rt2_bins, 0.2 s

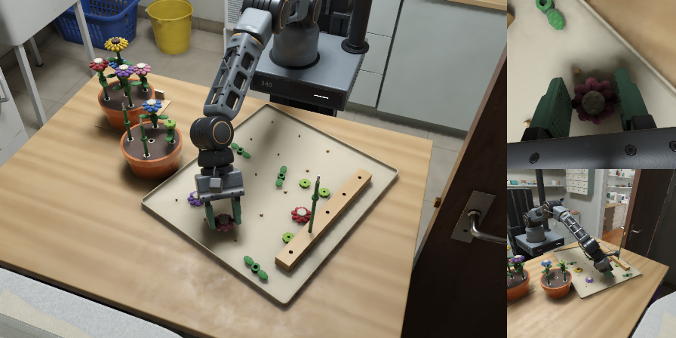R 759 52 49, 51 34 -79, 56 -83 0, 45. Base. Camera 1383 331 898, -66 -23 -71, -34 94 2

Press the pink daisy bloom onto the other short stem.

0 112 107 152 128 127 120 164 128 128 128
